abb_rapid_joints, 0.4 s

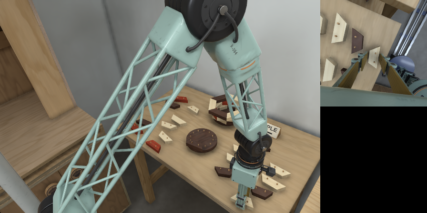R joints 24 38 127 0 16 54, 579 -247 30, 0 0 -100, -98 -21 0, 49. Torso joints 155. Base. Camera 44 -459 927, 52 62 -60, 70 -71 -13
MoveAbsJ [24.2,37.8,126.8,-0.4,15.6,54.2], vmax, fine, tool0;
g_MoveTo 48.8;
Set_torso [155.0];
Set_base [0.0,0.0,0.0];

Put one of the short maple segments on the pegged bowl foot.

g_MoveTo 27.9;
